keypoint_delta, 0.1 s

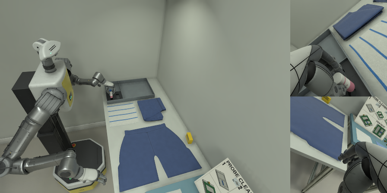R -251 1035 392, 0 100 0, 100 0 6, 104, tips 9 -10 133, 25 112 135, 7 113 135, -11 113 131. L -293 1038 1253, 0 100 0, -97 0 -25, 19, tips 16 -33 133, 25 -68 135, 7 -67 134, -11 -64 131. Base. Camera 1159, 4 65 76, 100 -6 0

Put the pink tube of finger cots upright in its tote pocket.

R500500500 L496516512514500504486500497t500489497i499507498m500503499r500500500 B500500500
